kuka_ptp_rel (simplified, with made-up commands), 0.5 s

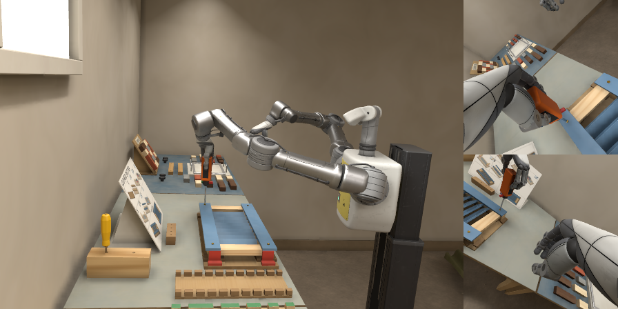R joints 93 112 -69 133 99 -65 35, 492 -400 1137, 0 0 -100, 98 21 0, 18, tips 16 34 134, 26 68 135, 7 68 135, -11 43 71. L joints 100 19 -59 54 111 -78 -34, 707 -123 1088, -1 3 -100, 2 100 3, 36, tips 14 -24 134, 25 -75 135, 7 -76 135, -11 -73 131. Torso joints 634. Base. Camera 484 1606 1475, 7 -98 -18, -99 -8 6

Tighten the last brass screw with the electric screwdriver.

R: GRIP(18.3)
L: PTP_REL {A1 -0.03, A2 -0.59, A3 0.26, A4 -1.18, A5 0.23, A6 -0.75, A7 -1.17}
L: GRIP(20.8)
